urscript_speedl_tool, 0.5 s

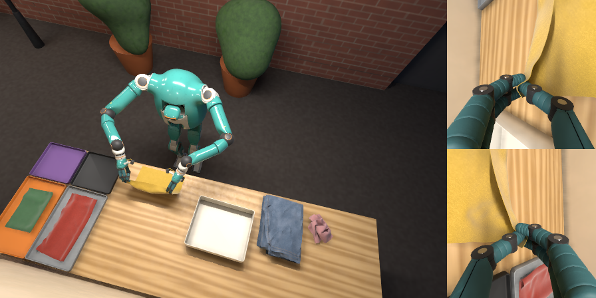R -536 1497 582, 19 70 -69, -17 -67 -72, 0, tips 0 -4 146, 12 0 146, -12 5 147. L -261 1496 517, -47 70 -54, 17 67 72, 0, tips 0 4 145, 12 -2 146, -12 -5 147. Base. Camera 2483, 5 87 48, 100 -5 0

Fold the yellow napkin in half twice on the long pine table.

speedl(in_tool([-0.005, 0.019, 0.017, 0.00, 0.00, 0.00]), a=5) # right
rq_move(255) # right
set_thumb([0.000, 0.000, 0.000]) # right
set_index([0.000, 0.000, 0.000]) # right
set_middle([0.000, 0.000, 0.000]) # right
speedl(in_tool([-0.006, -0.016, 0.014, 0.00, 0.00, 0.00]), a=5) # left
rq_move(255) # left
set_thumb([0.000, 0.000, 0.000]) # left
set_index([0.000, 0.000, 0.000]) # left
set_middle([0.000, 0.000, 0.000]) # left
set_base([0.000, 0.000, 0.000])
